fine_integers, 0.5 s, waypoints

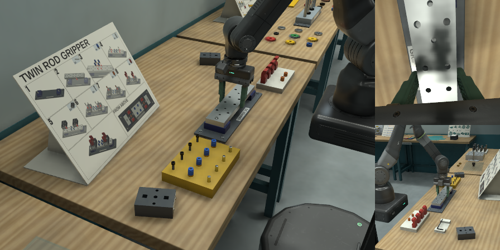R 411 174 45, 0 0 -100, 100 1 0, 58. Base. Camera 54 1173 616, 39 -75 -53, -88 -47 1
41119,17375,4475,-22095,-22310,14,5791,0,0,0

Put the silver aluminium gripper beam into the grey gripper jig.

41048,17318,4417,-22106,-22320,35,6791,5,-26,-1
